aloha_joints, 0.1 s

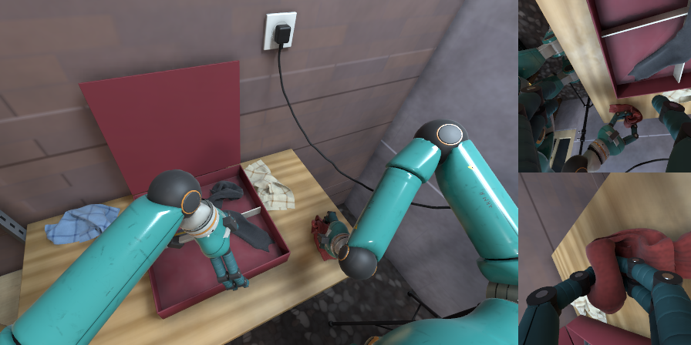R joints 143 39 -108 135 69 -98 -24, 447 -103 799, 63 -35 -70, -60 35 -72, 10, tips 0 -13 144, 12 13 145, -12 15 146. L joints 127 91 -71 116 128 -85 -141, 425 190 932, -12 -36 -93, 95 -30 0, 110, tips 0 64 146, 12 -63 147, -12 -63 147. Torso joints 301. Base. Camera 224 278 1447, 56 -34 -75, -43 -90 8
[2.209, 1.592, -1.242, 2.022, 2.237, -1.481, -2.466, 0.87, 0.000, 0.064, 0.146, 0.012, -0.063, 0.147, -0.012, -0.063, 0.147, 2.501, 0.686, -1.877, 2.356, 1.210, -1.710, -0.422, 0.08, 0.000, -0.013, 0.144, 0.012, 0.013, 0.145, -0.012, 0.015, 0.146, 0.301, 0.000, 0.000, 0.000]

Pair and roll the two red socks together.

[2.209, 1.592, -1.242, 2.023, 2.237, -1.481, -2.465, 0.87, 0.000, 0.064, 0.146, 0.012, -0.063, 0.147, -0.012, -0.063, 0.147, 2.496, 0.654, -1.879, 2.418, 1.169, -1.721, -0.396, 0.00, 0.000, -0.008, 0.142, 0.012, 0.009, 0.144, -0.012, 0.010, 0.145, 0.301, 0.000, 0.000, 0.000]
